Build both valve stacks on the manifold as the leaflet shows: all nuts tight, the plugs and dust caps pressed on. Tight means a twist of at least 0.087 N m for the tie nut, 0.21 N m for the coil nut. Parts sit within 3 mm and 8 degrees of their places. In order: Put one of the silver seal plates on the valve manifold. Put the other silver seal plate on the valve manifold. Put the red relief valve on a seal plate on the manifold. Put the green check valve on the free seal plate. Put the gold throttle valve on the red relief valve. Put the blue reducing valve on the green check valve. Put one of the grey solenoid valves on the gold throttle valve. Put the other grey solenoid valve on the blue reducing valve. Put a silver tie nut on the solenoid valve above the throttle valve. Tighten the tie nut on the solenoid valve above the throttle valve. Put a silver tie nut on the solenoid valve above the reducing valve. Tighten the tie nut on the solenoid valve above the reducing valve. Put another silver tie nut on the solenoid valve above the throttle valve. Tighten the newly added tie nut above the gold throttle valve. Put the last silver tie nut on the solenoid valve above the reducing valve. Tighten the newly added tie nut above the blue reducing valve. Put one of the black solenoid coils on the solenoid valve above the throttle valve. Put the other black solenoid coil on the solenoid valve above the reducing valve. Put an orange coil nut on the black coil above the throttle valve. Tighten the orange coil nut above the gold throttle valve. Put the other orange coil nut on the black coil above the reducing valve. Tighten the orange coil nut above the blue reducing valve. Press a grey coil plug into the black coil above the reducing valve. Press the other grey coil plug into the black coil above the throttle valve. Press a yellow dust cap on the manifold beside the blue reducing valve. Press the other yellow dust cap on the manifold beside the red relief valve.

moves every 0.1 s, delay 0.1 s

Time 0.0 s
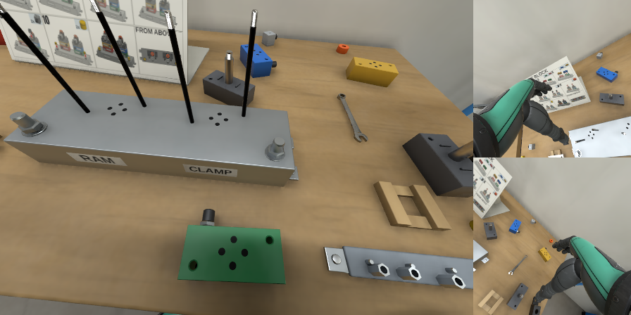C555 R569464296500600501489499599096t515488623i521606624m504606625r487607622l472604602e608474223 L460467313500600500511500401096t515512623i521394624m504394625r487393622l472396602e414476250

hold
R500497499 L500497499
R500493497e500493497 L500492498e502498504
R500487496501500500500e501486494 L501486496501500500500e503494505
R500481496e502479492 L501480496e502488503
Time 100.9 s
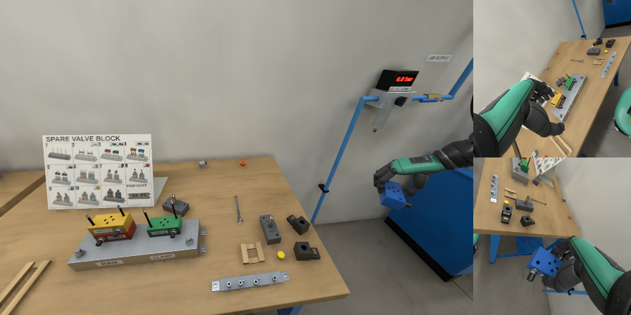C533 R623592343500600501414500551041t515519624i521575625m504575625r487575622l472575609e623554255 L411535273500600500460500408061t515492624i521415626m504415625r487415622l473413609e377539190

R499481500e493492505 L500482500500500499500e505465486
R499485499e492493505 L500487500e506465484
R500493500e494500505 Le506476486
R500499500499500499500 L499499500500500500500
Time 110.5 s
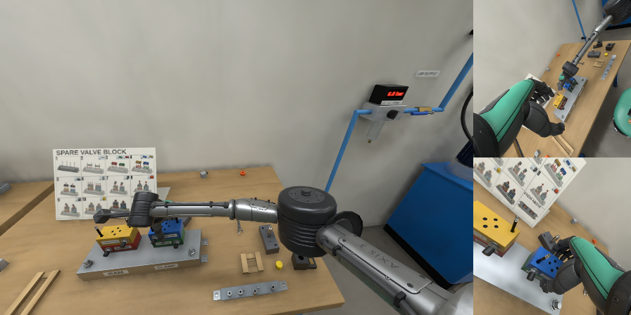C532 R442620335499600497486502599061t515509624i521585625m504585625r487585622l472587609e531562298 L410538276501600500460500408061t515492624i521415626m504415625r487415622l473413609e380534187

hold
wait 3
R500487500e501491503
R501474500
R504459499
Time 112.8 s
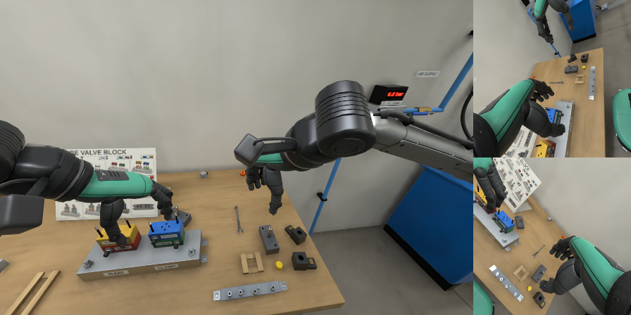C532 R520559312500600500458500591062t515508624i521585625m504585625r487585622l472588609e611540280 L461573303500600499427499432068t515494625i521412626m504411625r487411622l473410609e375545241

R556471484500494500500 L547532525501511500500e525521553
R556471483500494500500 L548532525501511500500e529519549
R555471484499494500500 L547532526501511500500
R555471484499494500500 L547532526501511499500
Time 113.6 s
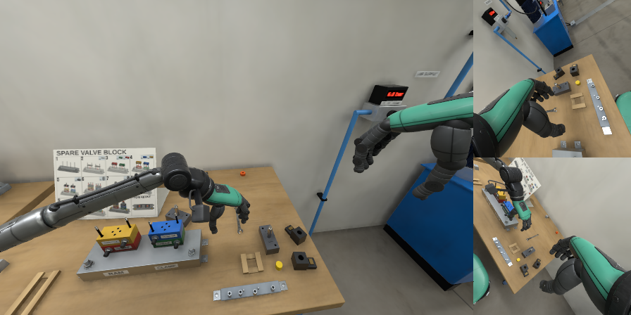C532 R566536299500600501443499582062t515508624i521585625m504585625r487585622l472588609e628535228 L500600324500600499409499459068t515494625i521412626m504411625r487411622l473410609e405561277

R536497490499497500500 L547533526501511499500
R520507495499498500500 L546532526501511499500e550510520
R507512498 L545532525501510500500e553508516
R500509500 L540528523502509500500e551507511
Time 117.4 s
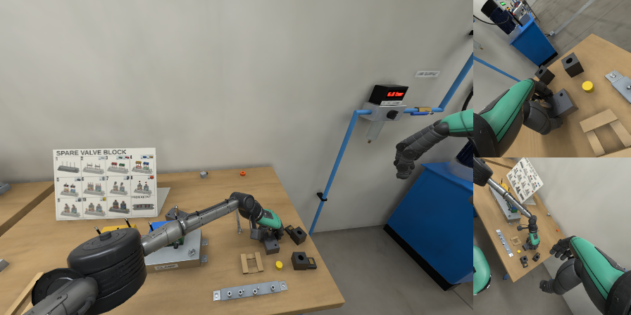C532 R575539296500600500441500581062t515508624i521585625m504585625r487585622l472588609e627536217 L530645342500600501402500482040t516480624i520425625m504425625r487425622l473426609e448574284

L496475499500498500500
L482463495500493500500
L465457489500488500500t501464487
L452457486500484500500e432482495
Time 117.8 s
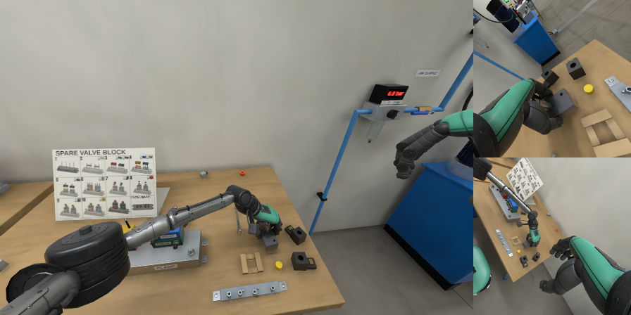C532 R575539296500600500441500580062t515508624i521585625m504585625r487585622l472588609e626536217 L523633339499600500404499473040t517480624i520425625m504425625r487426622l473427609e433571285

L448458484500482499500t500465488i501521495l500501500e434480489
L447461484500481500500e439481483
L448461484500481500500e446481479
L448461484499481500500t499466488i499520495m500509497e450481475
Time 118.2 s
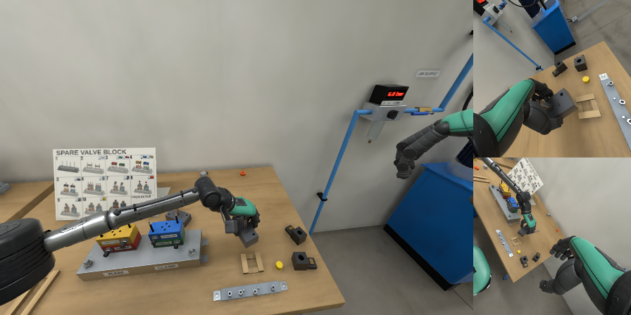C532 R575538296500600500441500580062t515508624i521585625m504585625r487585622l472588609e627536217 L502618333500600501414500449040t517480624i522425626m504425625r487425622l473427609e408563278

L447460484499481500500t499467489e454481472
L447460484499481500500t499468489i499519495e458481469
L447461484500481501500t499468489e462480467
L447460485500481501500e465478464
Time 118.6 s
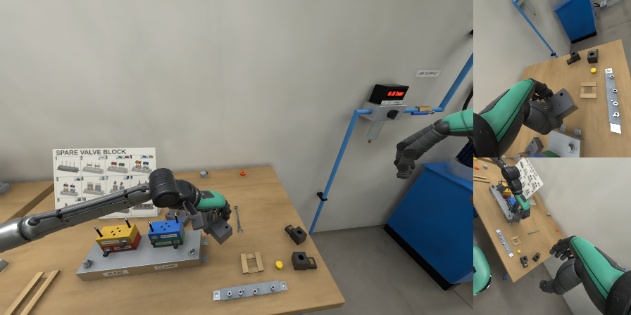C532 R575538296500600500441500580062t515508624i521585625m504585625r487585622l472588609e627536217 L480602326500600501431501428040t516480624i521425625m503425625r487426622l473427609e390555265

L447461485499481501500e469478462
L447461485499481500500t499466489e472477459
L446463486500481500500e476478457
L442471491500479501500e480482456
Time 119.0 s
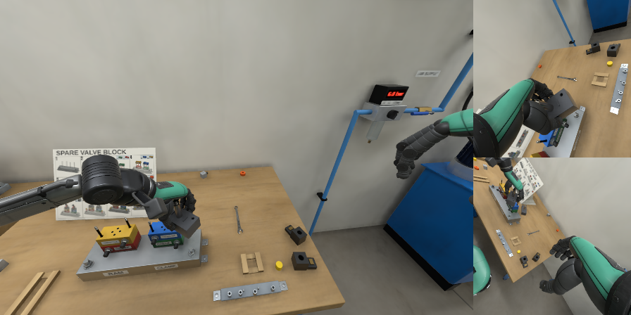C532 R575538296500600500441500581062t515508624i521585625m504585625r487585622l472588609e627536217 L458588320501600500453501412040t516480624i521425625m503425625r487426622l473427609e378547247

L439480498500479501500e486486459
L438496506499479500500e490491464
L439509514499479500500e494495474
L441517519500480500500
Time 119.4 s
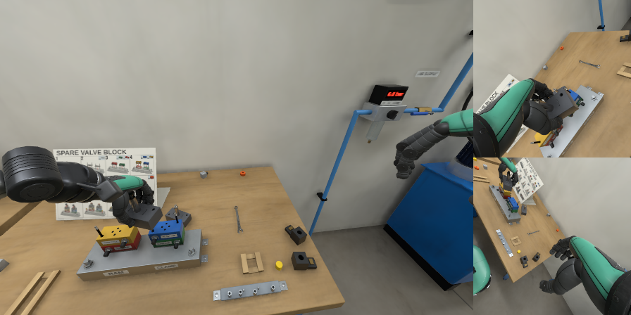C532 R575538296500600500441500581062t515508624i521585625m504585625r487585622l472588609e627536217 L433587321501600500482500402040t516480624i521425625m503425625r487425622l473426609e373543232

L444519521500481500500
L449519518500483501500
L457515515501486501500
L470509510501490501500
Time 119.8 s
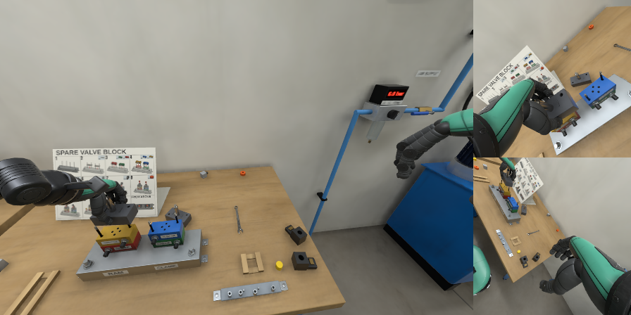C532 R575538296500600500441500581062t515508624i521585625m504585625r487585622l472588609e627536217 L411596329501600500506500400040t516480624i521425625m503425625r487425622l473426609e373543229

L481503507501493501500
L492500503
L498497501
L501496500
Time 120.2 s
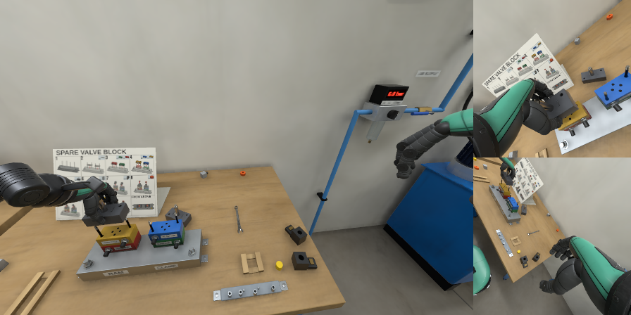C532 R575538296500600500441500581062t515508624i521585625m504585625r487585622l472588609e627536217 L406598331500600500512500401040t515480624i521425625m503425625r487425622l473426609e373544229

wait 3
L501496499
L502495499
L502495499500500500500t499466489i500519496l499501500
hold
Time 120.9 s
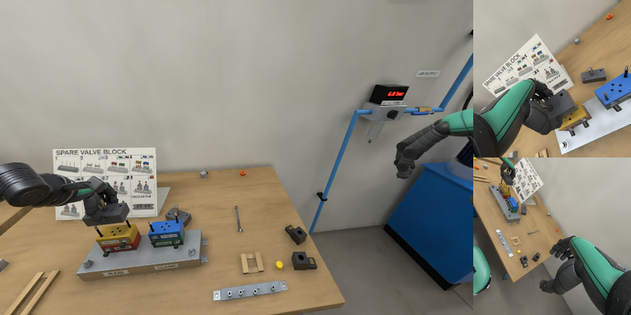C532 R575538296500600500441500581062t515508624i521585625m504585625r487585622l472588609e627536217 L406597331500600500512500401040t515480624i521425625m503425625r487425622l472426609e373544229

hold
hold
L500497499t499467489i500518496l500502500
L500499499
L500500498500501501500
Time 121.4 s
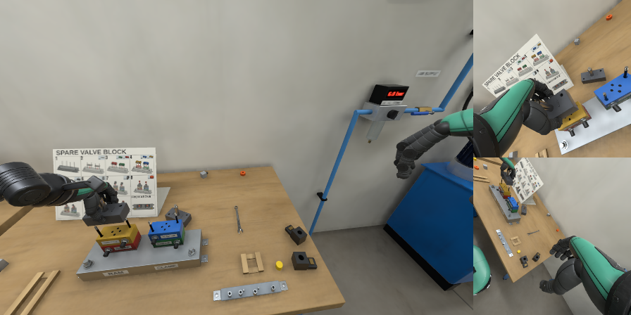C532 R575538296500600500441500581062t515508624i521585625m504585625r487585622l472588609e627536217 L406597331500600500512500401040t515480624i521425626m503425625r487425622l472426609e373544229

L500501498t499468490i500517496m501508498
L500501498
L500501498499501500500
L500500498
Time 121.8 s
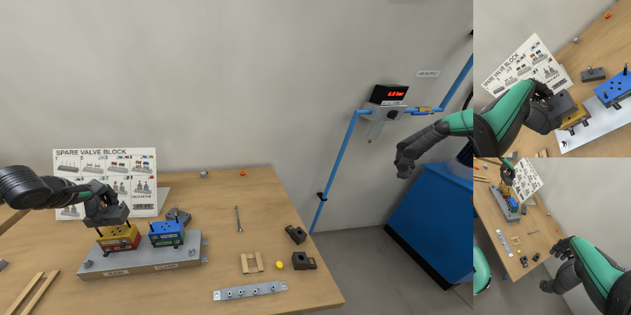C532 R575538296500600500441500581062t515508624i521585625m504585625r487585622l472588609e627536217 L406599330499600500511500401040t515480624i521425626m504425625r487425622l472426609e373544229

L500499499500500501500
L501499499
L501500499
L501501499
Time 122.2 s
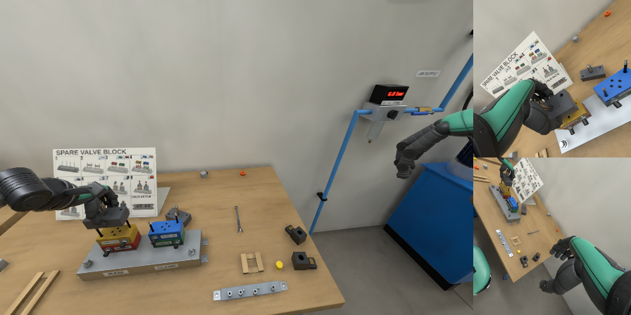C532 R575538296500600500441500581062t515508624i521585625m504585625r487585622l472588609e627536217 L406601330499600499511500401040t515480624i521425626m504425625r487425622l472426609e373544229

L500501500
L501500500
L501499499
hold
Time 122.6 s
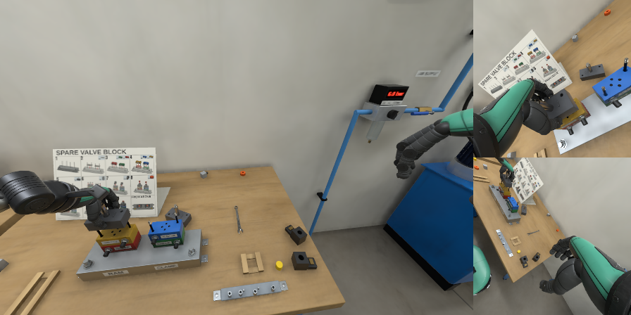C532 R575538296500600500441500581062t515508624i521585625m504585625r487585622l472588609e627536217 L406602330499600499511500401040t515480624i521425626m504425625r487425622l472426609e373545229

L500497499
hold
hold
L501506500t499469490l501502500
L501515500
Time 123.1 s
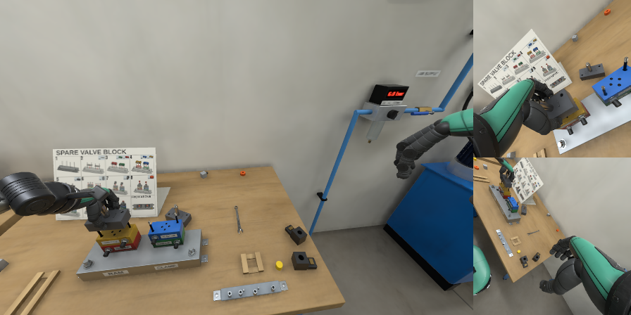C532 R575538296500600500441500581062t515508624i521585625m504585625r487585622l472588609e627536217 L406603330499600500511500401040t515480624i521425626m504425625r487425622l472426609e373545229

L500517499
L500511499
L501508499
L500506499t499468490l500501500
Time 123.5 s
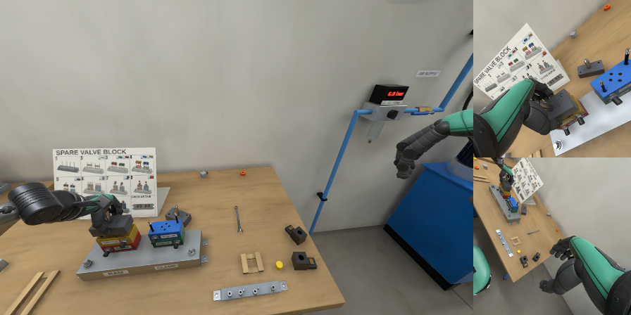C532 R575538296500600500441500581062t515508624i521585625m504585625r487585622l472588609e627536217 L406610330499600499511499401040t515480624i522425626m504425625r487425622l473426609e373547230

L501502500
hold
hold
hold
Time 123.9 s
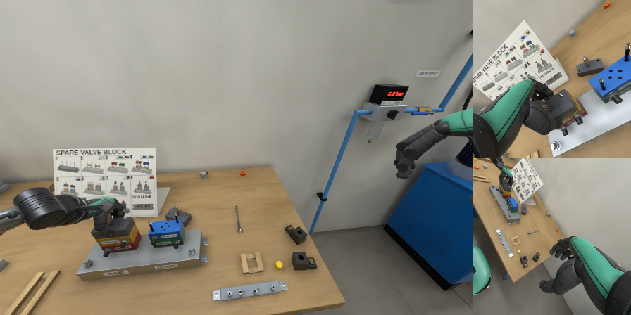C532 R575538296500600500441500581062t515508624i521585625m504585625r487585622l472588609e627536217 L406612330499600499511500401040t515480624i522425626m504425625r487425622l473426609e373547230

hold
L500500499t499475493i500513497m500506498r500504499
Lt500491499i500504500m500502500r500501500l500501500
Lt500501500i500499500m500499500r500499500l500499500
Lt500501500i500499500m500499500r500499500l500498500
Lt500501500i500498500m500498500r500498500l500497500
Lt500502500i500498500m500498500r500497500l500497500
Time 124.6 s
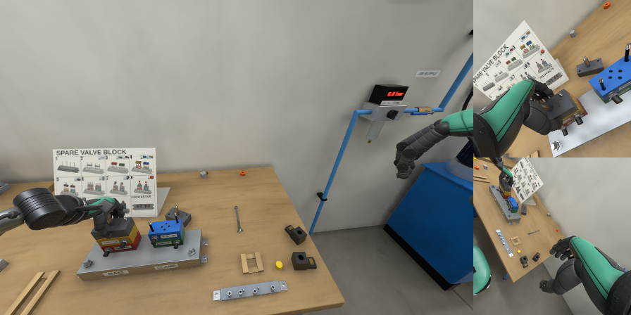C532 R575538296500600500441500581062t515508624i521585625m504585625r487585622l472588609e627536217 L406612330499600500510500401045t515483625i522423626m504423625r487423622l473424609e373547230

Lt500506500i500495500m500495500r500495500l500494500
Lt500510500i500490500m500490500r500490500l500490500
L500500500t500508500i500493500m500493500r500493500l500492500
Lt500504500i499497500m500497500l500495500
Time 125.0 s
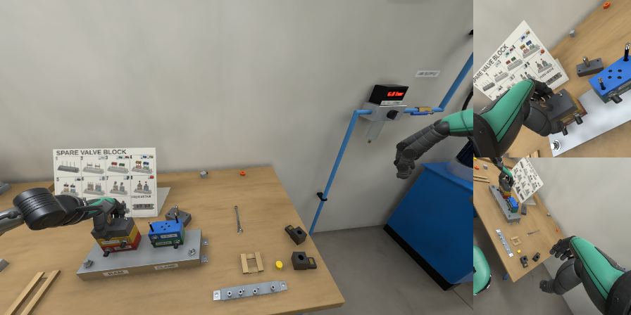C532 R575538296500600500441500581062t515508624i521585625m504585625r487585622l472588609e627536217 L406612330498600500510500401062t515491625i522415626m504415626r487415622l473414609e373547230

hold
hold
Lt500499500r500501500
hold
L500500501
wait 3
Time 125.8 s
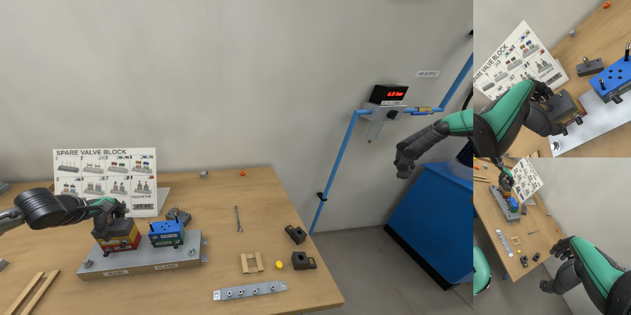C532 R575538296500600500441500581062t515508624i521585625m504585625r487585622l472588609e627536217 L406612330499600499510500401061t515491625i521415626m504415626r487415622l473412609e373547230

L500488499
L500475499
L500459500
L502451502500502500500t500504500i500497500m500497500r500496500l500499500
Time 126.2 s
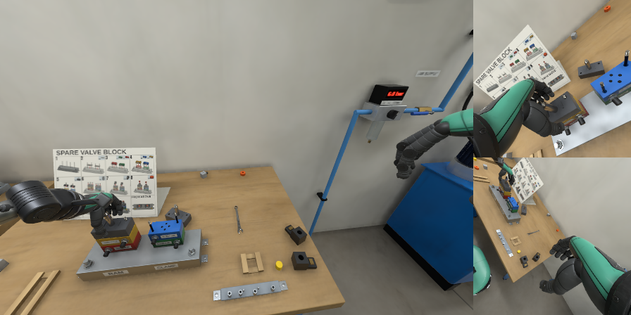C532 R575538296500600500441500581062t515508624i521585625m504585625r487585622l472588609e627536217 L406603330498600500511500401061t515491625i521415626m504415626r487415622l473412609e373545229

L512458513498506500500
L524475525495510500500l500498500e507501536
L531503534494512500500l500498499
L533525537494513500500
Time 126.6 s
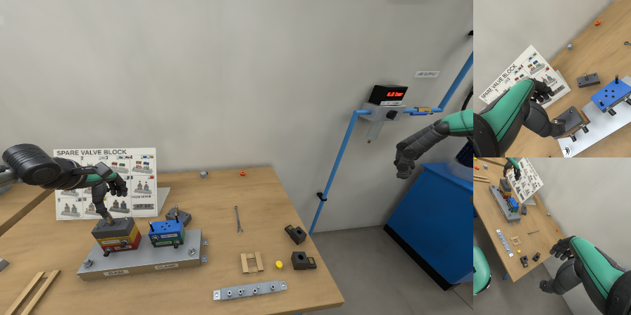C532 R575538296500600500441500581062t515508624i521585625m504585625r487585622l472588609e627536217 L414593339498600495499495400068t515495625i521412626m504412626r487411622l473411609e375545241

L534539536494513500500
L534541536494514500500
L535541536495514500500
L534540535495513501500
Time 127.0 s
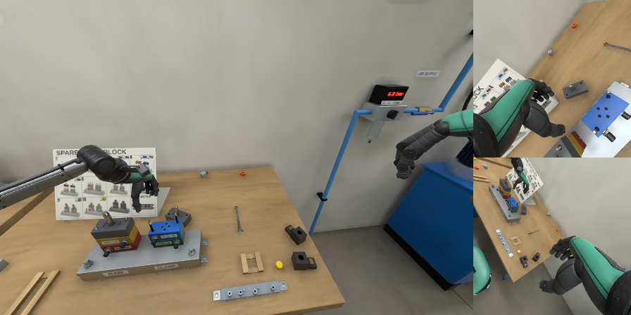C532 R575538296500600500441500581062t515508624i521585625m504585625r487585622l472588609e627536217 L428609354497599486479485403068t515495625i521412626m504412626r487411622l474413610e387553262

L531536531496512501500
L526531526497510500500
L518522519498507500500
L510514511499504500500
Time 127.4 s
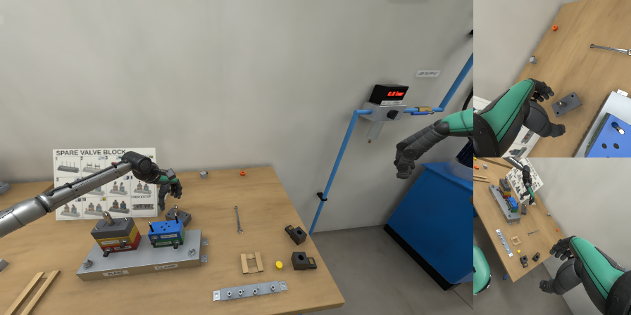C532 R575538296500600500441500581062t515508624i521585625m504585625r487585622l472588609e627536217 L439621364493598480465479409068t515495625i521412626m504412626r487411622l474413610e401559275

L504507505
hold
hold
hold
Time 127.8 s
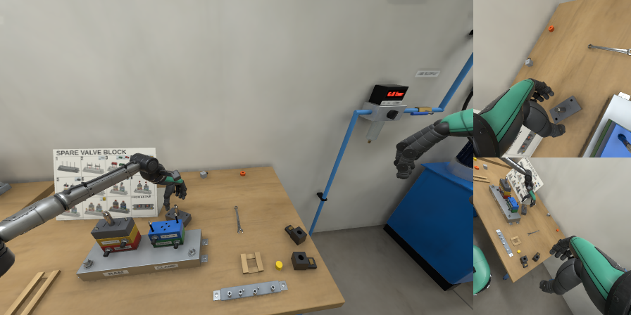C532 R575538296500600500441500580062t515508624i521585625m504585625r487585622l472588609e627536217 L440623366493598480464479409068t515495625i521412626m504412626r487411622l474413610e403559276

L499510500
L499521500
L499531499501500501500e505509501
L499535500t500498500i500501500m500503500r500502500l499499500
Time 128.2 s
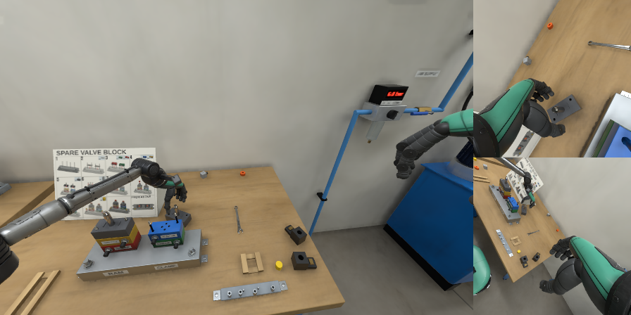C532 R575538296500600500441500581062t515508624i521585625m504585625r487585622l472588609e627536217 L439631366493598480464479409068t515495625i521412626m504412626r487411622l474413610e405562276

L499532500t500496500i500503500m500504500r500504500l499501499
L500527500
L500520500t500497500i500503500r500503500
L500515500t500493500i500503500m500503500
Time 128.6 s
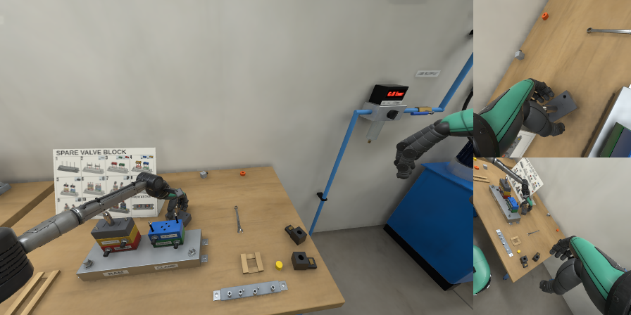C532 R575538296500600500441500581062t515508624i521585625m504585625r487585622l472588609e627536217 L439642366492598481464479409061t515491625i521415626m504416626r487415622l473414609e408567277

L500508500t500499500i500500499m500501500
Lt500494500i500503500m500502500
Lt500502500i500499500m500499500
Lt500499500i500503500m500503500r500503500l500504500
Lt500495500i500508500m500509500r500508500l500510500
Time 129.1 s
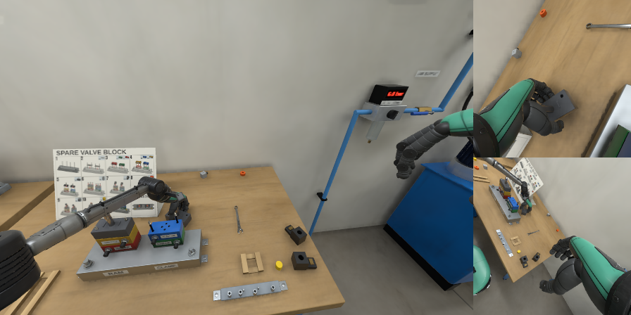C532 R575538296500600500441500581062t515508624i521585625m504585625r487585622l472588609e627536217 L439644366492598481464480409055t515488625i521417626m504417626r487416622l473414609e409568277

Lt500489500i500512500m500512500r500512500l500513500
Lt500489500i500511500m500507500r500511500l500506500
Lt500500499i500501499m500501499r500506499l500504500
L499500499t501486497i500506498m500504498r501503499
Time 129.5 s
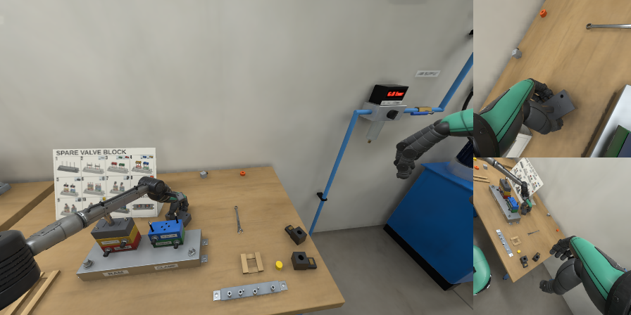C532 R575538296500600500441500581062t515508624i521585625m504585625r487585622l472588609e627536217 L439644366492598481464480409044t515484625i521425626m504424626r487426622l473426609e409567277

Lt502471492i500514497m500508497r501504499
Lt503462488i500519496m500511497r501505499
hold
Lt503462488i499522495m501514497l500503500
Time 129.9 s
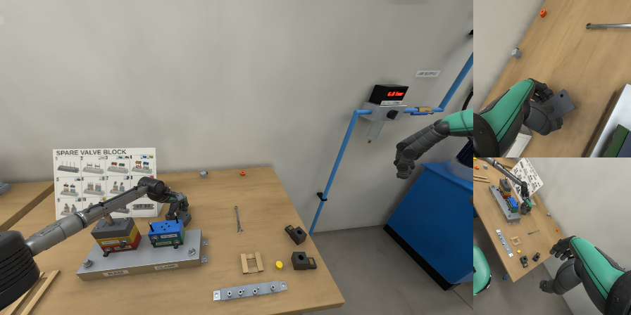C532 R575538296500600500441500581062t515508624i521585625m504585625r487585622l472588609e627536217 L439645366492598482464480409041t516481624i521425625m504425625r488426622l473427609e409568277

hold
Lt502463487
Lt502462487m500513496
L500497499
L500487499
L503474500500499500500t502464488i500521495r500505499l500502500
